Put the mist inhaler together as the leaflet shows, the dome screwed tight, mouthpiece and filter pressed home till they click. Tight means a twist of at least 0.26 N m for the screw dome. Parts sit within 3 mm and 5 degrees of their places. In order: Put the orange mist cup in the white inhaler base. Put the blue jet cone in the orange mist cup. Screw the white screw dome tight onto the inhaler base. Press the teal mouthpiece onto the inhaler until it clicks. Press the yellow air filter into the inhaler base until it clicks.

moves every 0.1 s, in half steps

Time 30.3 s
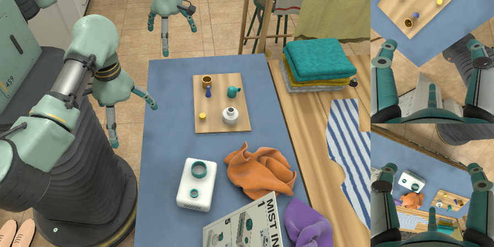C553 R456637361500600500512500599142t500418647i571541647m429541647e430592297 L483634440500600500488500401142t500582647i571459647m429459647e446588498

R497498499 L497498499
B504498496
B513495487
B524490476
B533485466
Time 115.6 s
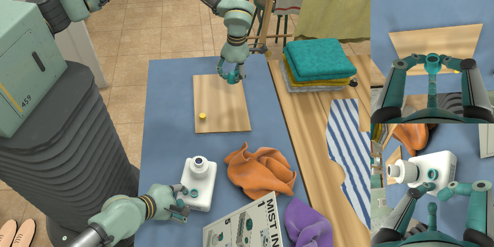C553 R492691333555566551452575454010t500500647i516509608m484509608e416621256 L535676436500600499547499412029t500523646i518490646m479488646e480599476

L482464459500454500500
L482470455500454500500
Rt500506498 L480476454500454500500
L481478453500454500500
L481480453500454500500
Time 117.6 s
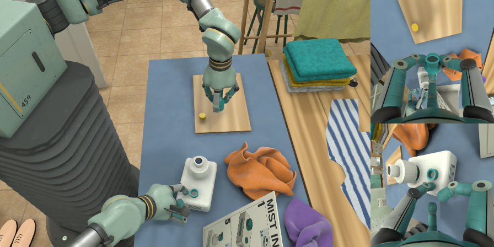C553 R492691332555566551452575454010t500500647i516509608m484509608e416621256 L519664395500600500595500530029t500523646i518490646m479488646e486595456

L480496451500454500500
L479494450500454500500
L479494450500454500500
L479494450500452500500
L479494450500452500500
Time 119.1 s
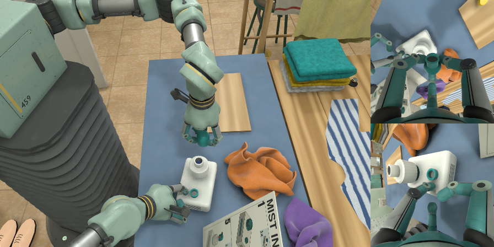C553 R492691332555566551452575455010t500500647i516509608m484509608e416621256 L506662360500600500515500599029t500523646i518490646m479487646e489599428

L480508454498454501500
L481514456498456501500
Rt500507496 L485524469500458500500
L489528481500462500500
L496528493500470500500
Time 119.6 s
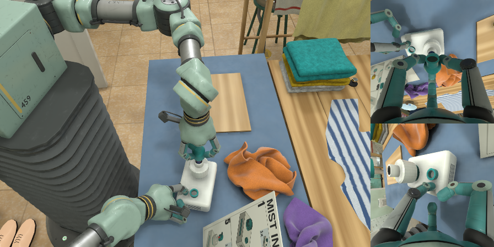C553 R492691332555566551452575455010t500500647i516509608m484509608e416621256 L503666351500600500482500598029t500523646i518490646m479487646e488604420

L497522499498478501500
L499514503500486500500
hold
hold
hold
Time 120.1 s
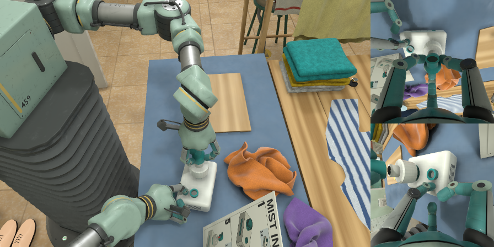C553 R492691332555566551452575455010t500500647i516509608m484509608e416621256 L502669351500600500472500596029t500523646i518490646m479487646e488607420

hold
hold
L499498503
L500498504
Rt500507496
Li473513484
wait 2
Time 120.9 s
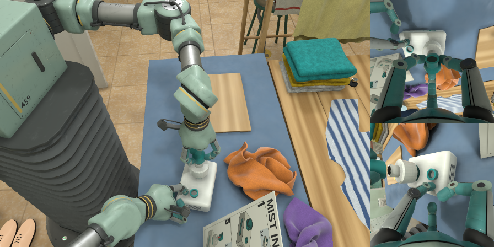C553 R492691333555566551452575455009t500500647i516509608m484509608e416621256 L503669351500600500472500596029t500522645i518489646m479487646e488607420

L499500503
L500502500
L500506500
Rt500508496 L498506501
L498506501
L499504503
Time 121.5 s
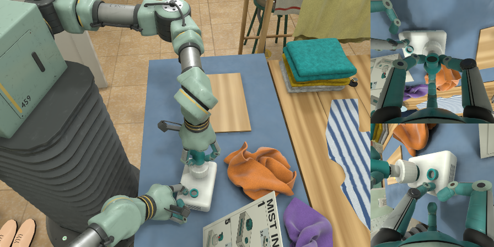C553 R492691333555566551452575455009t500500647i516509608m484509608e416621256 L503671351500600500472500596029t500522645i518489646m479487646e488608420

hold
L499502503
Rt500507496 L498502501
L498504501
L498504501
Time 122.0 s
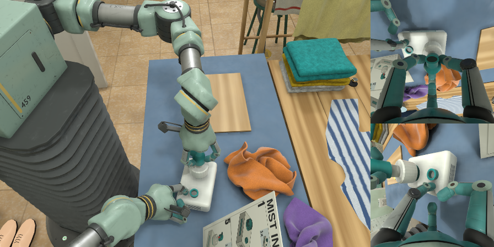C553 R492691333555566551452575455009t500500647i516509608m484509608e416621256 L503672351500600500472500596029t500522645i518489646m479487646e488608420

L499506503
L499506503
L499506503
L499506503
L499508503
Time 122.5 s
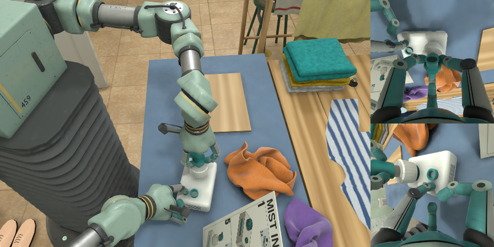C553 R492691332555566551452575455009t500500647i516509608m484509608e416621256 L503673351500600500472500596029t500522645i518489646m479487646e488609420

L499508503
L499498503
hold
hold
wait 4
L501500502
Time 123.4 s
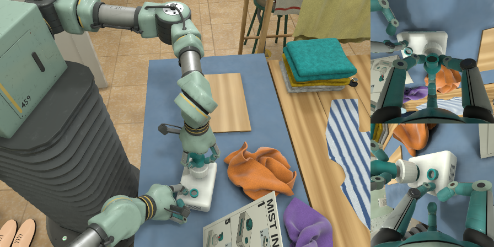C553 R492691333555566551452575455009t500500647i516509608m484509608e416621256 L503674351500600500472500596029t500522645i518489646m479487646e488610420

L501506502
L501512502
L499516503
L499516503
L499514503
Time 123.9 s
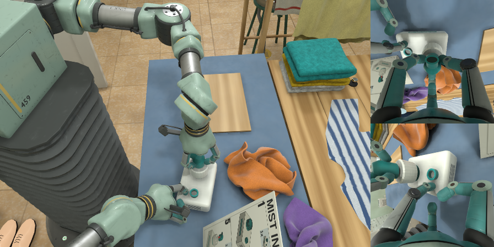C553 R492691332555566551452575455009t500500647i516509608m484509608e417621256 L503675351500600500471500596029t500522645i518489646m479487646e488611420

hold
L499514503
R496510502
L501516502
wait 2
L499514503
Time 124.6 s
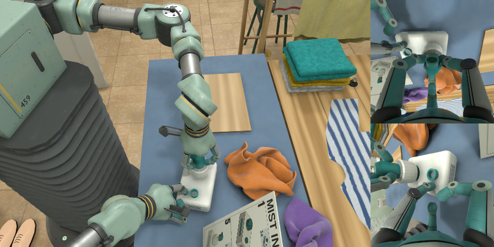C553 R492691333555566551452575455009t500500647i516509608m484509608e417621256 L503676351500600500471500596029t500522645i518489646m479487646e488611420

hold
L499512503
Rt500506497
hold
hold
L499510503i473512485m527514485
L499508503
L499506503
L499504503
L499502503
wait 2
L499500503
L499498503
Rt500506496
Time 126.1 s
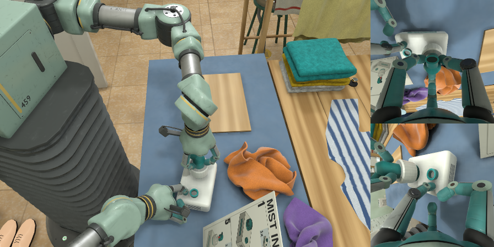C553 R492691332555566551452575455010t500500647i516509608m484509608e417621256 L503676351499600500472500596029t500522645i518489646m479487646e488611420

L499496503
L499494503
hold
L499494503
Rt500507497
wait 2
L499496503
L499498503t500486494i479510489m522512489
Lt500495498i492504497m508504497
Lt500501500i501500500m499500500
L499500503t500502500i502499500m498499500
Lt500503500i502498500m498498500
Lt500504500i503498500m497498500
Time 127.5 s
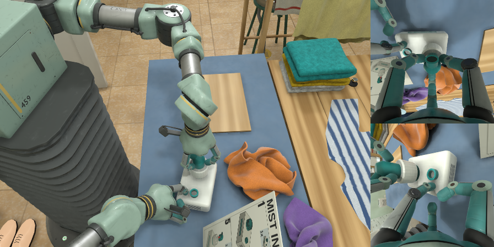C553 R492691332555566551452575455009t500500647i516509608m484509608e416621256 L503676351500600500472500596035t500525646i521487647m477486647e488611420

Rt500506496 Lt500512501i513493500m491495500
Lt500510501i511494500m492496500
hold
Lt500503500
Li501500500m499500500
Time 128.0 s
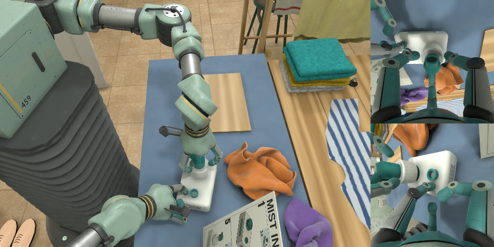C553 R492691333555566551452575455009t500500646i516509608m484509608e416621256 L503676351500600500472500596058t500537646i532481647m468481647e488611420

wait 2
R496506500 L498482501500508500500
R496500500 L498464501500518500500
R496492500 L497440504500530500500
R496484500 L499428510500538500500
R494478501t500505498 L500426525500542500500
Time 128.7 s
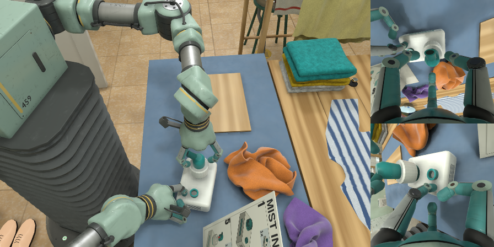C553 R492690332554567551451574454012t500505644i516509608m484509608e416620256 L503668351500600500487500599058t500537646i532481647m468481647e488605421

R494474501t500499501 L501434543498544501500
R493474499t500495503 L502454563498544501500
R492476498 L505474577500544500500
R488480495t500496502 L505490584500544500500
R486484492 L505500584500546500500t500496500i496502500m504502500
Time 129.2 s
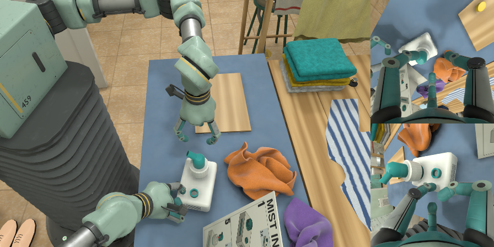C553 R490686331554567551451574454010t500501646i516509608m484509608e415616255 L504659364500600500520500598058t500537646i532481647m468481647e489597433

R484486488 L505506584500546500500t500495500i495503500m504503500
R482488487 L505508584500544500500i495503500m504503500
R480490488 L505512584500544500500t500497500i495503499m504502499
R480490488 L504514582500544500500t500492498i489506496m511506497
R480490488 L504516582500544500500t500497499i496502499m504502499
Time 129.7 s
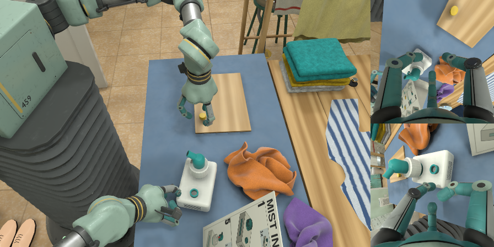C553 R487684328554567551451574454009t500500647i516509608m484509608e411614252 L505662382500600499553501585042t500530646i524486646m475485646e488597451

R481490485 L506518581500544500500t500501501i502499501m498499501
R479492486 L506524579500544500500t500504501
R481492485e490484494 L504530578502544499500
R479492486 L504536575502544499500t500501500i502499500
R481492485 L505540572500544500500
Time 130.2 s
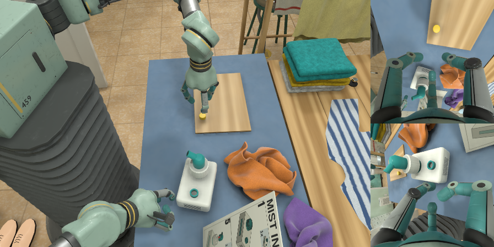C553 R483682325554567551451574454009t500500647i516509608m484509608e407611250 L507668400500600500578500563045t500531646i526485647m473485647e484598466

R481494485 L505548563500546500500
R481494485 L502558554500546500500
R481494485 L503568539499544498500
R480494484 L501574527499544498500
R481496485 L501578515499544498500
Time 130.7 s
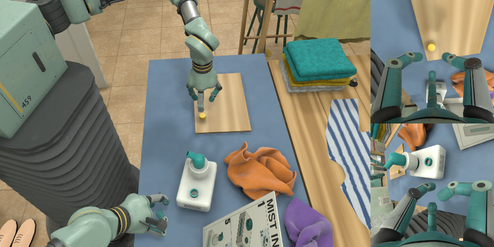C553 R479681321554567551451574454009t500500647i516509608m484509608e402609247 L508680410500600499593501536046t500531646i527485646m473485647e481605474

R481494485 L499578510502544499500
R483494486 L497574504502540499500
R484494488 L496566502500536500500
R486496492 L498552501499528498500
R488496495 L498538501499522498500
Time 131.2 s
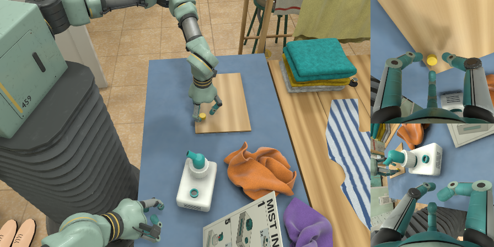C553 R476680318554567551451574454009t500500647i516509608m484509608e398608246 L508697412500600500600500503046t500531646i527485646m473485647e482613472

R492496498 L500520500499514498500
hold
hold
hold
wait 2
L496498500
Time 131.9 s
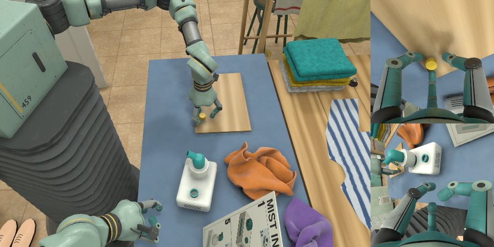C553 R475680317554567551451574454009t500500647i516509608m484509608e397607245 L508700411500600500600500497046t500531646i527485646m473485647e482614472

hold
L497496499
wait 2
L496498500t500499500i499500500m501501500
Lt500495499i493504498m507504498
L494496501t500497500i497501500m503502500
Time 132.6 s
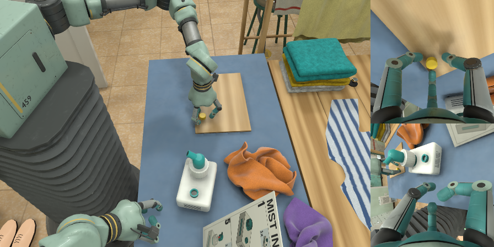C553 R475680317554567551451574454009t500500647i516509608m484509608e397607245 L508700411500600499600500497045t500531646i526485646m474485647e482614472

Lt500496500i497502500m504502500
L498496501t500497501i498501501m503501501
Lt500496500i497502500m504502500
Lt500496500i497502500m504502500
Lt500495500i496502500m504503500
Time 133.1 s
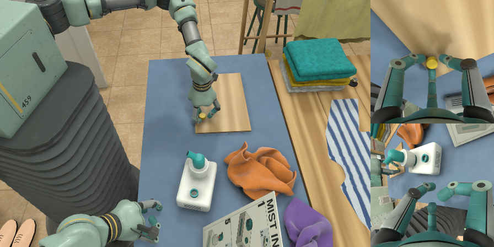C553 R475680317554567551451574454009t500500647i516509608m484509608e397607245 L508700411500600499600500497031t500524646i521488646m481489646e482614472

Lt500495500i497502500m504502500
Lt500495500i496502500m504502500
Lt500495500i496502500m504502500
Lt500498500i496502500m504503500
Lt500495498i494504497m507504497
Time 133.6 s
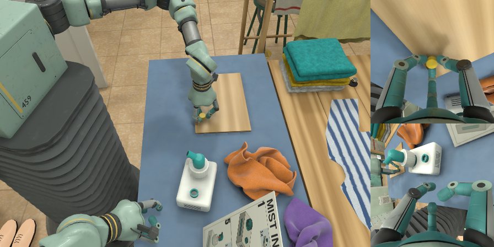C553 R475680317554567551451574454009t500500647i516509608m484509608e397607245 L508700411500600499600500497022t500518647i517490647m484491647e482614472

Lt500488493i485509491m516509490
Lt500481489i477513484m523514483
Li478513485m522513484
Li478512486m521513485
Lt500482491m521513486
hold
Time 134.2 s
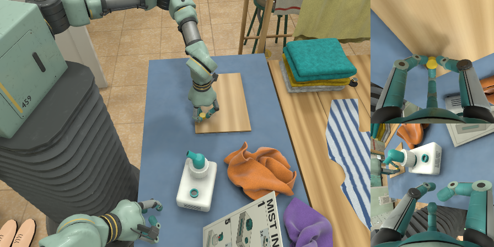C553 R475680317554567551451574454009t500500647i516509608m484509608e397607245 L508700411500600499600500497018t500517646i515491646m486492646e482614472

hold
L498480501500506500500
L498460501500514500500
L497436499500522500500
L495420496500528500500e504446498
L494412485500532500500
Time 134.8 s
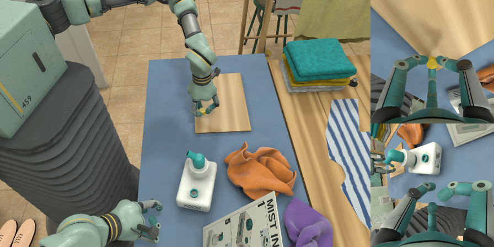C553 R475680317554567551451574454009t500500647i516509608m484509608e397607245 L507691411500600499599500486018t500517646i515491645m486492646e482608473

L494412472500534500500
L492420456501536502500
L493426445500536500500
L492430439500534500500
L491434434500534500500
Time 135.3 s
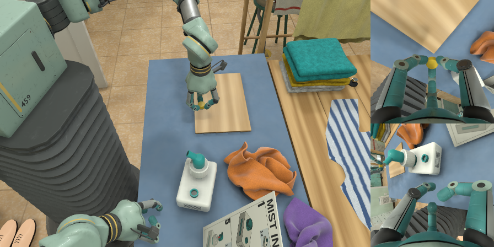C553 R475680317554567551451574454009t500500647i516509608m484509608e397607245 L506674401500600499592500460018t500517646i515491645m486492646e484597466

L489438431500534500500
L490442428500534500500
L490446423500534500500
L489452422500534500500
L488458420500534500500
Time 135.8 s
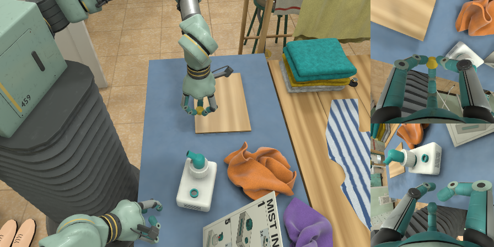C553 R475680317554567551451574454009t500500647i516509608m484509608e397607245 L505662385500600500578500438018t500517646i515491645m486492646e486589452

L489462417500534500500
L488466415500534500500
L488472415500534500500
L489482413499534498500
L491488412499534498500i479513487
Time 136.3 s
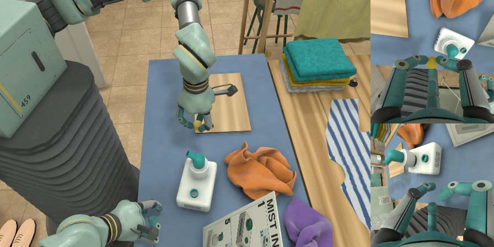C553 R475680317554567551451574454009t500500647i516509608m484509608e397607245 L503656368500600500561501421018t500517646i515491645m486492646e487584434

L488494411500534500500
L488496411500534500500
L489500413498534501500
L489506413497534499500
L489516417497534499500
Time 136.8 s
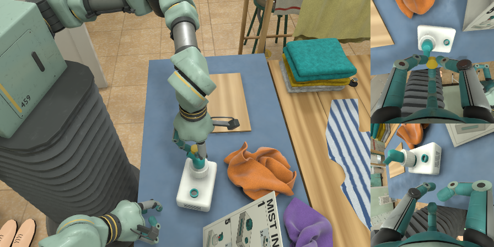C553 R475680317554567551451574454009t500500647i516509608m484509608e397607245 L501655347499600500539501408018t500517646i516491646m486492646e485585413

L488530424499534498500
L492552443499534498500
L493570463500534500500
L497582481499534498500
L498584492499534498500
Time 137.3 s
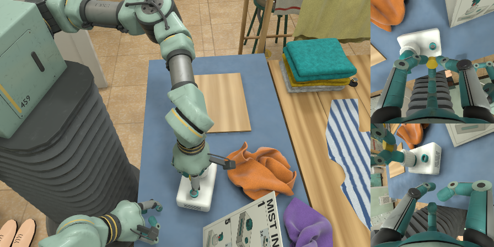C553 R475680317554567551451574454009t500500647i516509608m484509608e397607245 L499667333500600501511501401018t500517646i516491646m486492646e482594400

L497580499499532498500m520514486
L496572502498528501500
L497558504498522501500
L497542504500516500500
L499524503499510498500
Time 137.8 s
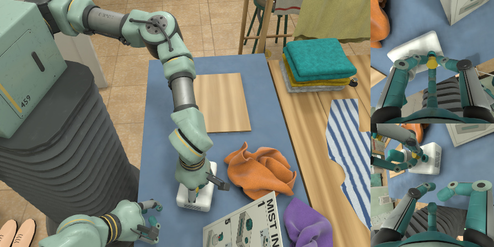C553 R475680317554567551451574454009t500500647i516509608m484509608e397607245 L499682332499600500491500400018t500517646i516491646m486492646e482604398

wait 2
L497498504500500500500
hold
L497496504
L497496506
L494498510
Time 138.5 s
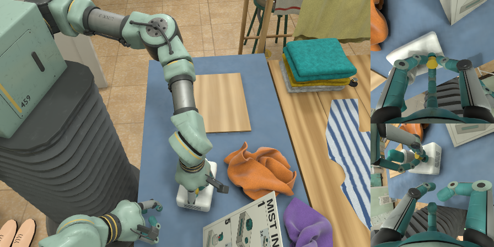C553 R475680317554567551451574454009t500500647i516509608m484509608e397607245 L499685332500600500488500401018t500517646i516491646m486492646e482605398

hold
hold
L497500504
hold
L498502501
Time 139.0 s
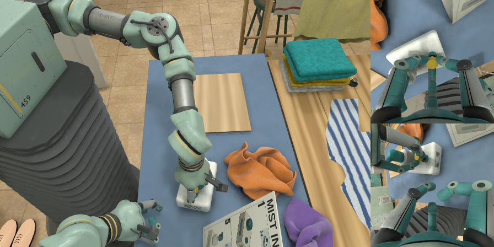C553 R475680317554567551451574454009t500500647i516509608m484509608e397607245 L499685333500600500488500401018t500517646i516491646m486492646e482605399

L498502501
L497502504
L497500504
L497500504
L497500504
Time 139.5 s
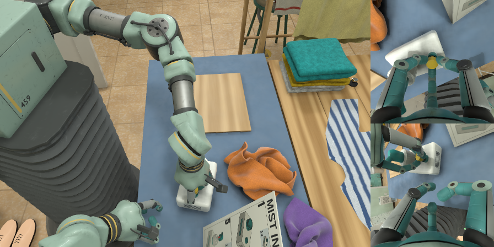C553 R475680317554567551451574454009t500500647i516509608m484509608e397607245 L499686333500600500488500401018t500517646i516491646m486492646e482606399

L497500504
L497502504
hold
L499502503
L499502503
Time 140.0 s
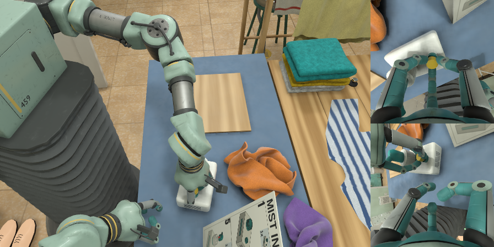C553 R475680317554567551451574454009t500500647i516509608m484509608e397607245 L499687333500600500488500401018t500517646i516491645m486492646e482606399

hold
L497504504
hold
L497502504
L497500504
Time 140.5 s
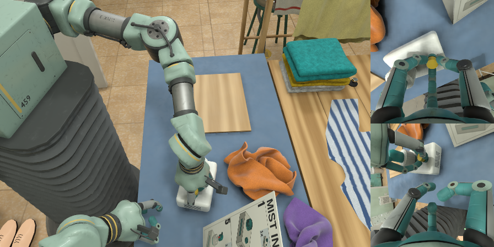C553 R475680317554567551451574454009t500500647i516509608m484509608e397607245 L499688333500600500488500401018t500517646i516491645m486492646e482607399

L497502504
hold
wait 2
L497502504
L497506504
L497510504
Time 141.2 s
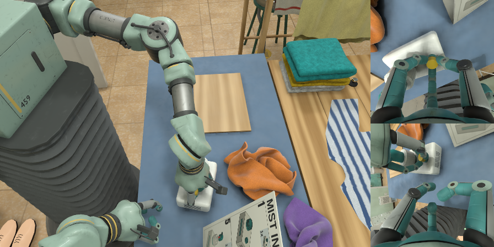C553 R475680317554567551451574454009t500500647i516509608m484509608e397607245 L499688333500600500488500401018t500517646i516491645m486492646e482607398

L497510504
L498510505
L498512505
Lt500482490m519514487
hold
L497512504
hold
L497512504
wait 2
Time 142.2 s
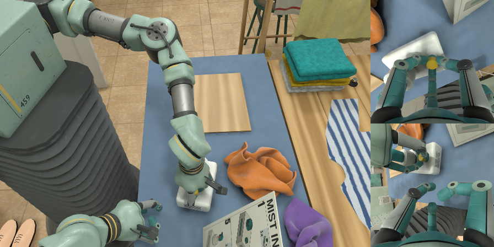C553 R475680317554567551451574454009t500500647i516509608m484509608e398607246 L499689333500600500488500401018t500517645i515491645m486492645e482608398

L498514505
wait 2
L497510504
L497506504
L497504504
L497500504
L498498505
L498496505
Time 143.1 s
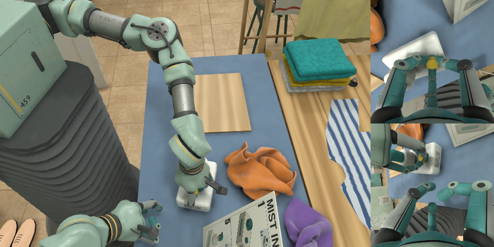C553 R475680317554567551451574454009t500500647i516509608m484509608e397607245 L499688333500600500488500401018t500517645i515491645m486492645e482607398

L498494505
hold
hold
L497494504
L496492502
hold
L496490502
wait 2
L496492502
L496494502t500486493i484510490m515510491
Lt500495498i494504497m505504497
Lt500501500i501500500m499500500
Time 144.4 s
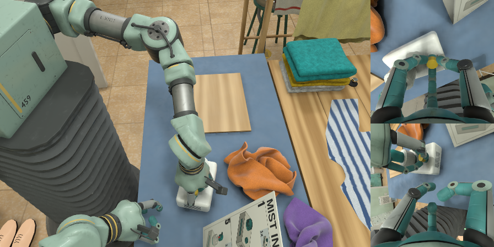C553 R475680317554567551451574454009t500500647i516509608m484509608e397607245 L499688333500600500488500401019t500518646i516491646m486492646e482607398

Lt500502500i502499500m498499500
Lt500503500i502499500m497499500
L499498503t500504500i503498500m497498500
Lt500508500i507496500m492495500
hold
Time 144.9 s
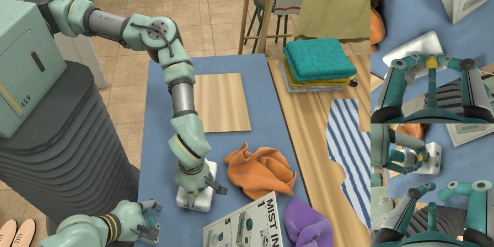C553 R475680317554567551451574454009t500500647i516509608m484509608e397607245 L499688333500600500488500401030t500524646i521488646m481489646e482607398

hold
L497498504
Lt500501501
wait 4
L498496505
hold
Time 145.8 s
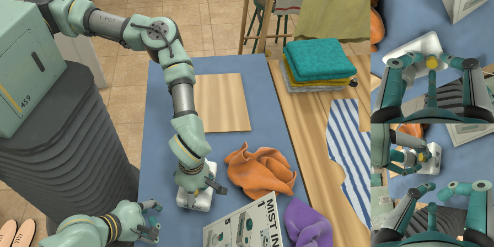C553 R475680317554567551451574454009t500500647i516509608m484509608e397607245 L499688333500600500488500401041t500529647i525486646m476486646e482607398

hold
L497498504
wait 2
L497482504
L497464504
L498440501
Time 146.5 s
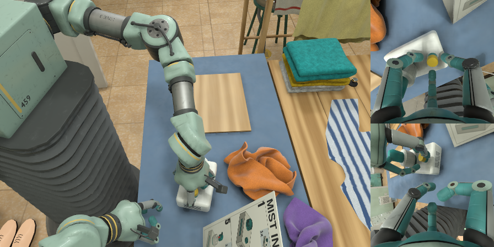C553 R475680317554567551451574454009t500500647i516509608m484509608e397607245 L499686333500600500488500401041t500529647i525486646m476486646e482605399

L498426501
L498418501
L497416504
L496414505
L497414506
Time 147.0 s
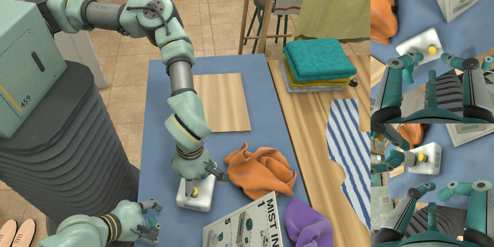C553 R475680317554567551451574454009t500500647i516509608m484509608e397607245 L499671333500600500488500401041t500529647i525486646m476486646e482594400

L495414512
L491416516t500504500i503498501m496498501
L485420527t500513500i511493501m489493501
L482426537t500519499i516490500m483490500
L475436550t500515500
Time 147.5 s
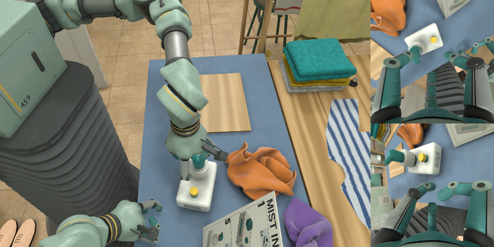C553 R475680317554567551451574454009t500500647i516509608m484509608e397607245 L497651337500600500488500401062t500540647i534480647m467481647e481582406

L472446561
L467458568
L465466569
L467474566
L471480559
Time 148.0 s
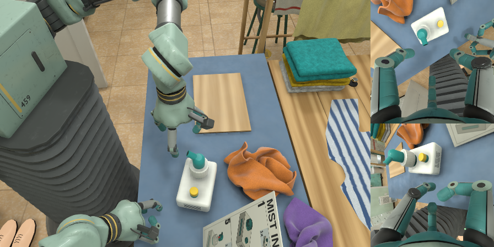C553 R475680317554567551451574454009t500500647i516509608m484509608e397607245 L491643349500600500488500401080t500548647i542476646m458476646e483574420

L477484549
L480488538
L487492523
L492494511
hold
